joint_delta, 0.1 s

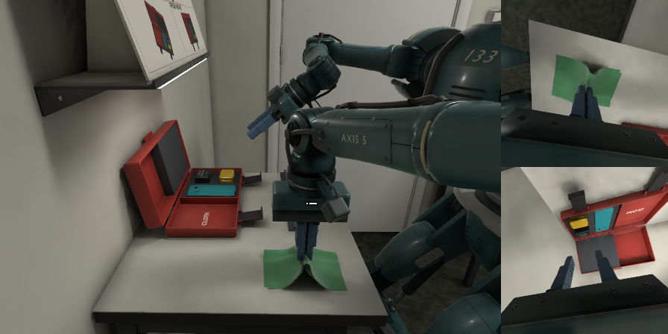R joints 96 43 -97 129 -138 84 -90, 491 -130 146, 76 0 -65, 0 100 -1, 40. L joints 100 48 -110 116 91 -76 -23, 402 185 38, 1 0 -100, 100 -1 1, 2. Torso joints 308. Base. Camera 479 592 378, 2 -91 -42, -100 -2 -1

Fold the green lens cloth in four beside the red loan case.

L516506512508512484500501
